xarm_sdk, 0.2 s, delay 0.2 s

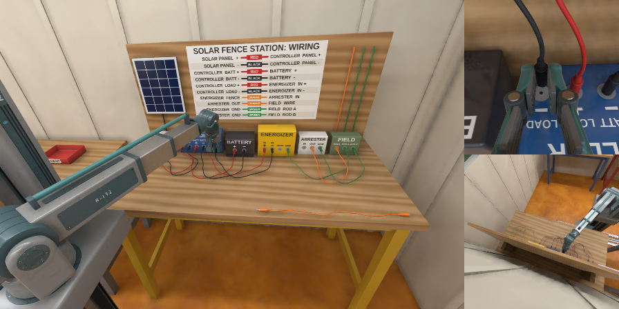R 363 726 58, 0 37 -93, -100 0 0, 11. Base. Camera 596 -264 673, -13 83 -54, 99 12 -5
arm.set_servo_cartesian([363.0, 726.1, 57.5, 180.0, 21.8, -89.8])
arm.set_gripper_position(101)
base.move(0.0, 0.0, 0.0)

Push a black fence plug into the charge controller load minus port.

arm.set_servo_cartesian([365.3, 732.8, 58.3, 180.0, 21.9, -89.9])
arm.set_gripper_position(0)
